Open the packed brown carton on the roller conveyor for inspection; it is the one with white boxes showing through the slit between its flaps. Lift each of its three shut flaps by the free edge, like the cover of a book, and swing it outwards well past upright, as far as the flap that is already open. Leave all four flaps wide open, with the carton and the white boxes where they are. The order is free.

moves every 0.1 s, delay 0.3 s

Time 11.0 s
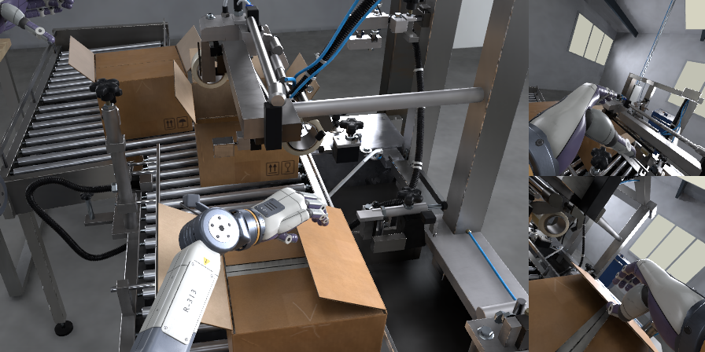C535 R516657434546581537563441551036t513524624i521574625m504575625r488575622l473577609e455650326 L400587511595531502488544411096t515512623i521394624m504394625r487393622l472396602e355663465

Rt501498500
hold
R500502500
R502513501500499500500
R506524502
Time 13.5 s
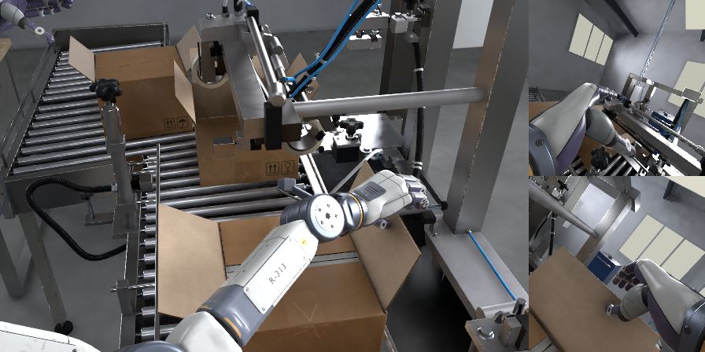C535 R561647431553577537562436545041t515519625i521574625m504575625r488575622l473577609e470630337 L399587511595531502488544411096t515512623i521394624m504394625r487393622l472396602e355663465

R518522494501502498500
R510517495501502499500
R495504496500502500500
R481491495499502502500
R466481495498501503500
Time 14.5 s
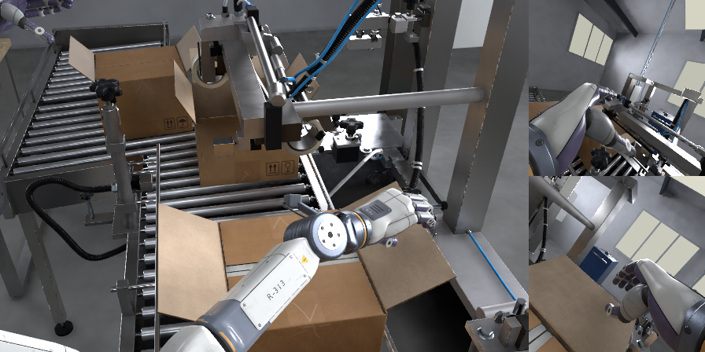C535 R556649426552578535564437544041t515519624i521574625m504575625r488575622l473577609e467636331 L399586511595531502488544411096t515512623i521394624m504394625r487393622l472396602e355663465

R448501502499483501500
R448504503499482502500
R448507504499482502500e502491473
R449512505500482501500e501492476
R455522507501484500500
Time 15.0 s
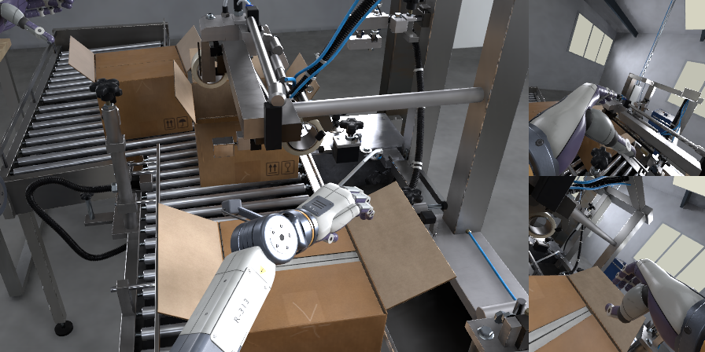C535 R529649427540580545552440561041t515519624i521574625m504575625r488575622l473577609e466637315 L399587511595531502488544411096t515512623i521394624m504394625r487393622l472396602e355663465

R461530508501485500500
R472530508502489500500
R483523506502493500500
R492514504
R497504502
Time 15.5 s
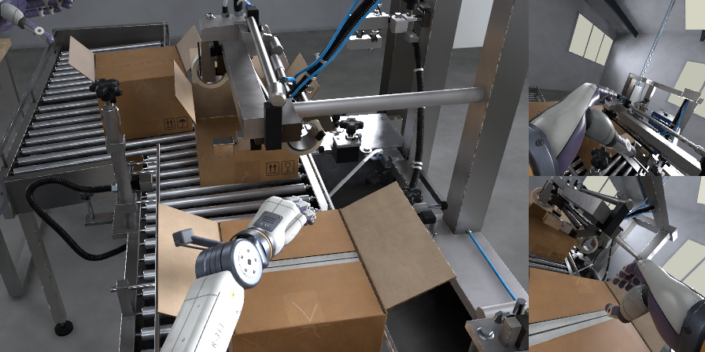C535 R508659431527579554535439571041t515519624i521574625m504575625r488575622l473577609e464637307 L399587511595531502488544411096t515512623i521394624m504394625r487393622l472396602e355663465

hold
hold
hold
R500506502
R499513505500499500500
R498517508
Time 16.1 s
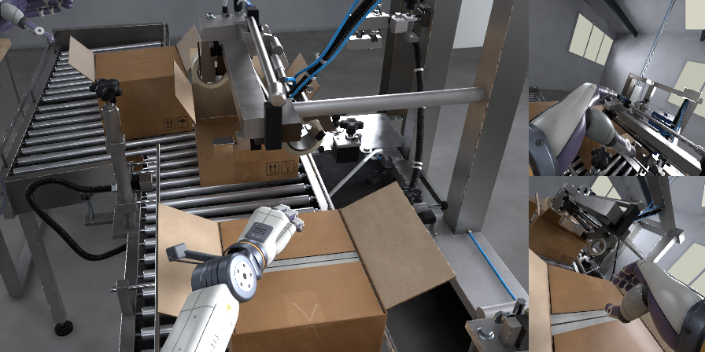C535 R506662432526579556533438571041t515519624i521574625m504575625r488575622l473577609e463639308 L399587511595531502488544411096t515512623i521394624m504394625r487393622l472396602e355663465

R498516508
R498514506
R499511504
R500506503
R499502503
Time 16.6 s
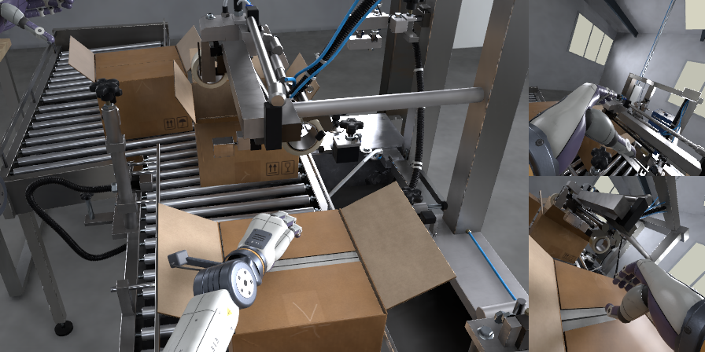C535 R505669435525579556532438572041t515519624i521574625m504575625r488575622l473577609e462642311 L399587511595531502488543411096t515512623i521394624m504394625r487393622l472396602e355663465

R500500503
R500498504
R500496505t501499501
R499494505
R499492505
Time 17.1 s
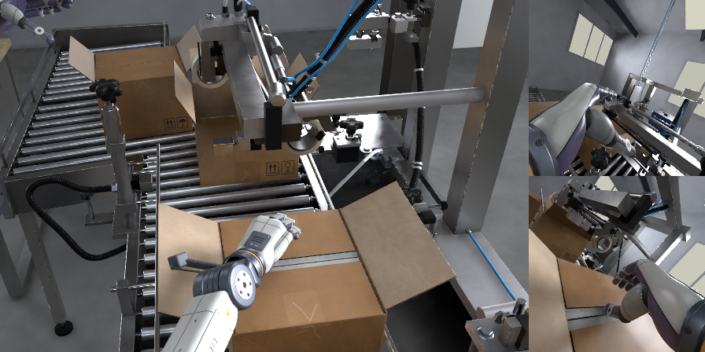C535 R505670436525579556532438572040t515520624i521574625m504575625r488575622l473577609e461643313 L399587511595531502488544411096t515512623i521394624m504394625r487393622l472396602e355663465

R499489505t501502500
R499486506500500500500t501503499
R498485507t502504499
R498485507t502505499
R498485507t503506500
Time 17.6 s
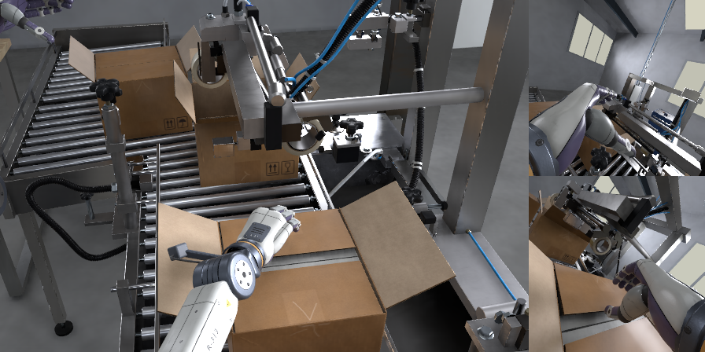C535 R504666438525579556532439572044t514516625i521574625m504575625r488575622l473577609e463641315 L399586511595531502488544411096t515512623i521394624m504394625r487393622l472396602e355663465

R499487507t504507500
R499490505
R501494496t504507499
R502496489
R502498489t501502500
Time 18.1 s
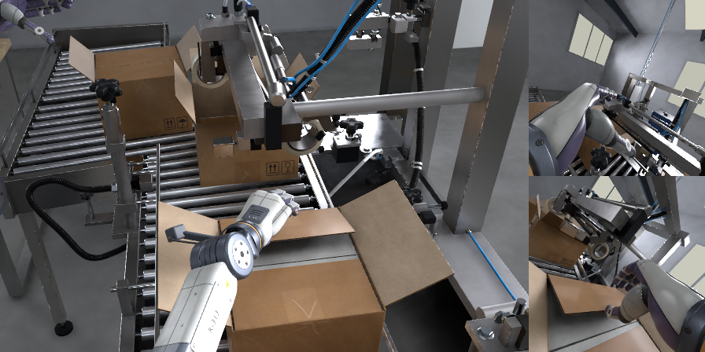C535 R504659440525579556532439572042t514518625i521574625m504575625r488575622l473577609e465639316 L399586511595531502488544411096t515512623i521394624m504394625r487393622l472396602e355663465

R501499494t499497501
Rt498496501
hold
hold
R500516500 Lt500489501i500511501m500512500r500512500l500509505
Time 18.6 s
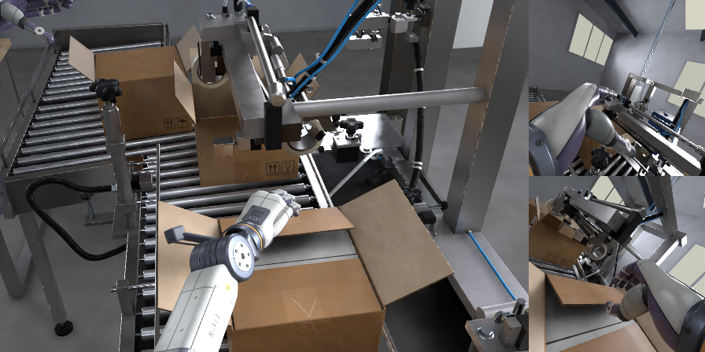C535 R504658437525579556532438572039t516521625i521574625m504575625r488575622l473577609e465638313 L399586511595531502488544411096t515512623i521394624m504394625r487393622l472396602e355663465

R499529500500501500500
R498529506 Lt500487501i500513501m500512500r500512500l501509504
R498515513 Lt500488500i500511500m500512500r500512500l501509503
R498504518 Lt500488500i500511500m500512500r500512500l500508502
R497497518 Lt500488500i500510500m500512500r500512500l500516502
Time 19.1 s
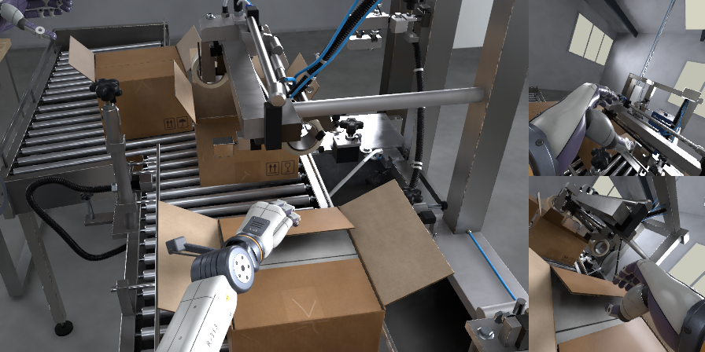C535 R504667438526579556533439572040t515520625i521574625m504575625r488575622l473577609e462642314 L399586511595531502488544411080t515501624i521406625m504405625r488405622l472405607e355663465

R497486514 Lt500489500i500511500m500512500r500512500
R497477509 Lt500498500i500501500m500501500r500505500l500506500
R494471510500502500500 Lt501489499i500506499m500503499r500505500l500502500
R489471514500504500500 Lt500497500i500504500m500503500l500501500
R483472518500505500500e495506520 Lt500497500i500505500
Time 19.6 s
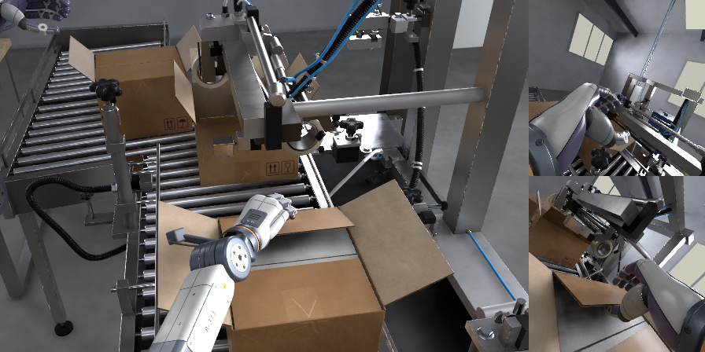C535 R503663445526579556533438572040t515519625i521574625m504575625r488575622l473577609e462643321 L399587511595531502488543411048t515485625i521422626m504422625r488423622l473422609e355663465

R480474520500505500500 Lt500494499i500504500m500503500
R478477522500505500500 Lt501482496i500509498m500505499
R478482519500505500500t500500499 Lt500501500i500499500m500501500
R485487499 Lt499506501i500497500
R494492477 Li500495501
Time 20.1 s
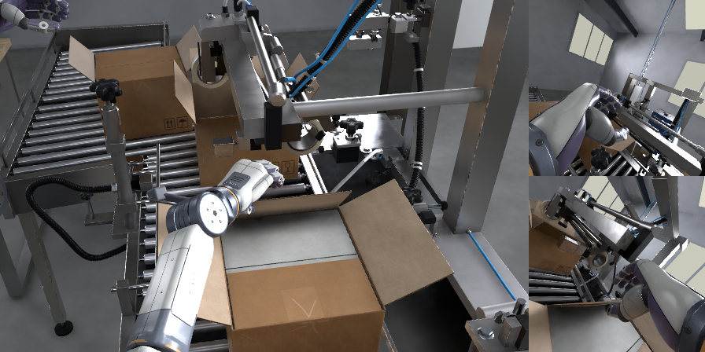C535 R495650454530579554538439569041t515519625i521574625m504575625r488575622l473577609e460645331 L399587511595531502488543411032t516475623i521428625m504426625r488425622l472423609e355663465

R500503463 Lm500499500
R501515464
R499528479499500501500t500500501
R497535500498500501500
R498529525497500502500
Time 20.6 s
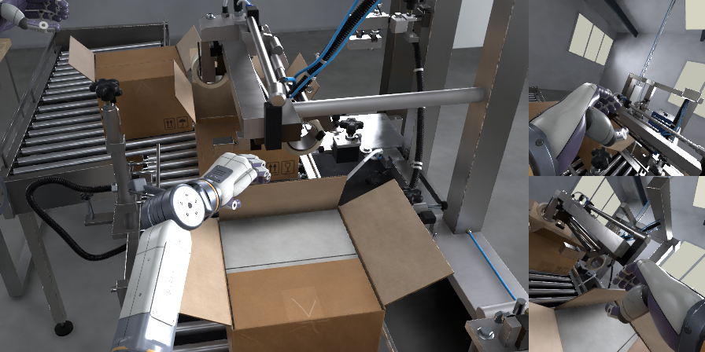C535 R491648444532579553540438568040t515519624i521574625m504575625r488575622l473577609e457648323 L399586511595531502488544411040t515480624i521426625m504426625r488425622l472423609e355663465

R501515541496500502500e503495540
R501502546495500503500
R497497544494500503500 L502500500500501500500
R494499541493500504500 L511498496500504503500
R493504539492500505500 L521496493500508506500
